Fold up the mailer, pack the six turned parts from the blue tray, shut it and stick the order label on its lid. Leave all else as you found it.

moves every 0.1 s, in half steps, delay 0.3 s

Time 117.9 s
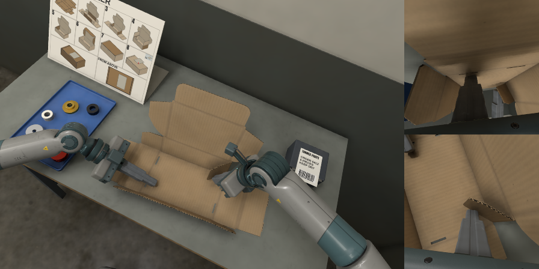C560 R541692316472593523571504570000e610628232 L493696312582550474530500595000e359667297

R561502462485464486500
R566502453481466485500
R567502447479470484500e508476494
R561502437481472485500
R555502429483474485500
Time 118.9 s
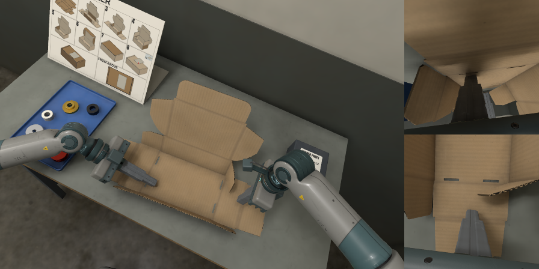C560 R561693297483599497539509592000e614621225 L493696312582550474530500595000e359667297

R488504418496494493500
R481504419497496495500
R472504423499496496500
R453504432501498496500
R438502443
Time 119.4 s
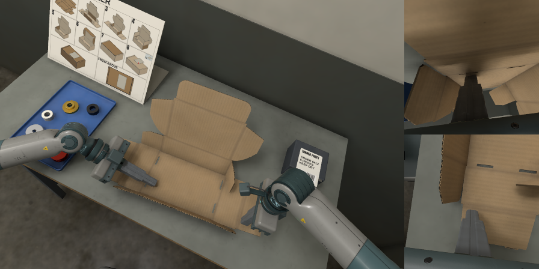C560 R561693281490599493532510594000e617620216 L493696312582550474530500595000e359667297

R433502456502500499500
R439502472504500499500
R460504502506500500500
R484504531506500501500e494502525
R503504561507496504500
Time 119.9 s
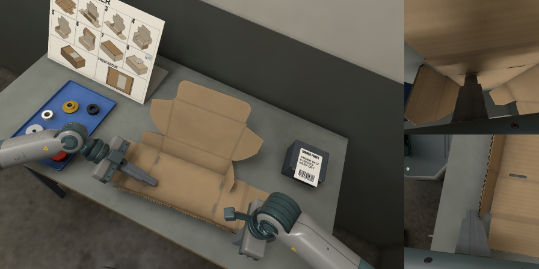C560 R552694269492600494531508595000e617621215 L493696312582550474530500595000e359667297

R514500576509490506500
R514500582510482511500
R512500583509474513500
R500494582511468515500
R484490579510464517500
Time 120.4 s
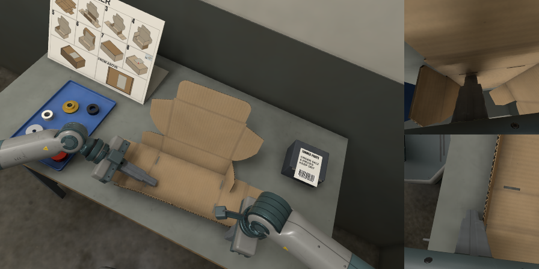C560 R550694277490600499529504596000e616622219 L493696312582550474530500595000e360667297

R464484569512462519500
R448480557512460518500
R434482541511460515500
R429488527510462511500
R431494513509468506500
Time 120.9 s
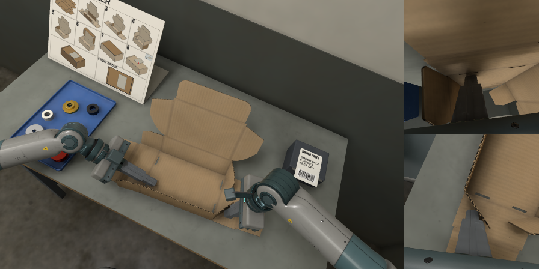C560 R548693292479598501506500600000e614624226 L493696312582550474530500595000e359667297

R441498506507476504500e485506533
R461500500
R478500498502492500500
hold
hold
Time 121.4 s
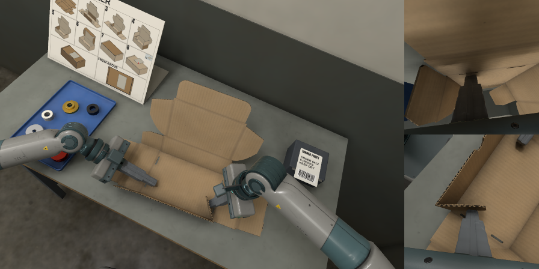C560 R535691296473596502484494598000e611625233 L493696312582550474530500595000e360667297

hold
R512500501500502498500
R529502501501504496500
R549504500500504492500
R563504497501500488500
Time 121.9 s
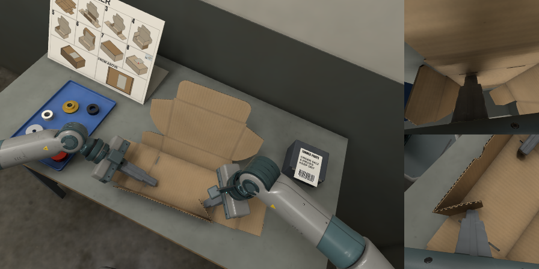C560 R534691296473596501481493598000e610625234 L493696312582550474530500595000e360666297

R568502493502488486500
R569498487504476484500
R566496484506466485500
R560494482505460487514
R555496485507458489510
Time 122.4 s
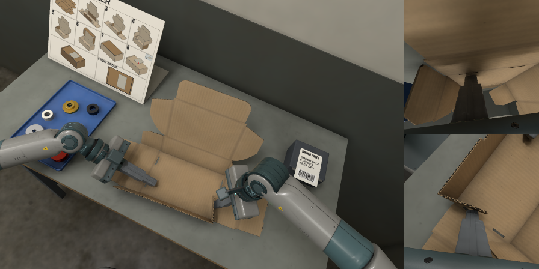C560 R544692296479598502479493598000e613623229 L493696312582550474530500595000e359666297

R550496490506458491510
R547496495506458493500
R542496496508458494508
R539494500507456496500
R537494499507456496507
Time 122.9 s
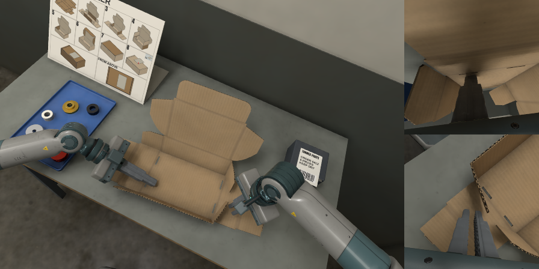C560 R555691293486599502454492588016e615621223 L493696312582550474530500595000e359666297

R537496501507456496500
R536498503508458494514
R536504503506458493500
R539510502504456493513
R541520502501456494500
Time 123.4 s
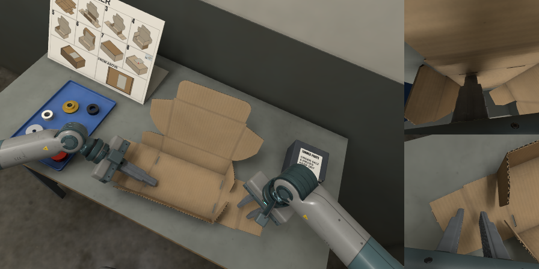C560 R563690293488599503429489570042e616619219 L493696312582550474530500595000e359666297

R540526506501458494507
R533530506501462494500
R526526504501470494500
R516518502501480496500
hold
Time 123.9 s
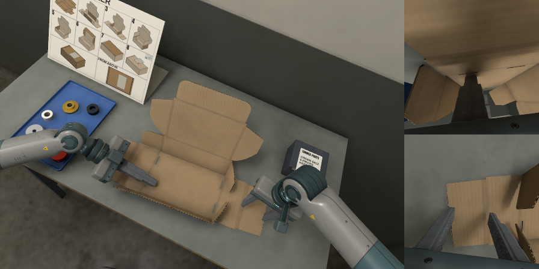C560 R571693293491600503412491546063e617620217 L493696312582550474530500595000e359666297

hold
hold
hold
hold
R500502502
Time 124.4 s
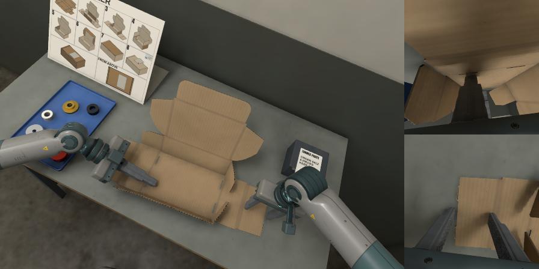C560 R574696294493600502407492536063e617620217 L493696312582550474530500595000e359666297

hold
R500504502
R498506501e501496504
R500506502
R500506502
hold
R500506500
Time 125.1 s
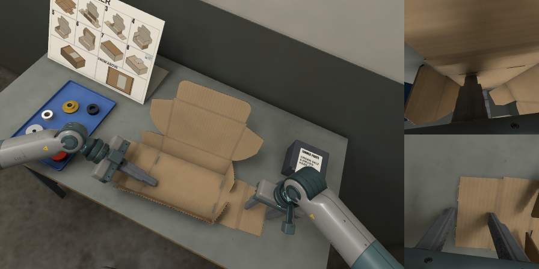C560 R574697294493600503407492536063e617620217 L493696312582550474530500595000e359667297

R500506500
R500506502
R500506502500498500500
R498500500500500500500
hold
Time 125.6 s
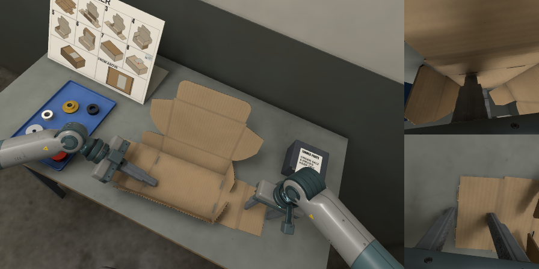C560 R574698294493600502407492536063e617620217 L493696312582550474530500595000e359667297

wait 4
R498498501
R496498501
R493498502
R491498502
R489498503500498500500
R489498503
